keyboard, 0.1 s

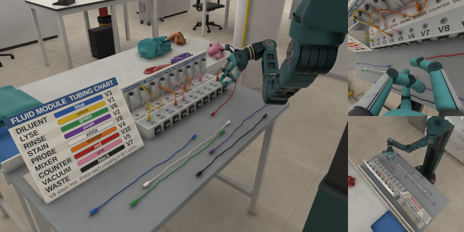R 214 569 1198, -62 78 -6, 77 62 14, 28, tips 0 30 106, 16 9 152, -16 9 152. Base. Camera 1625, 0 54 84, 100 0 0

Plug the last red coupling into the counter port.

> d1 f22 s2
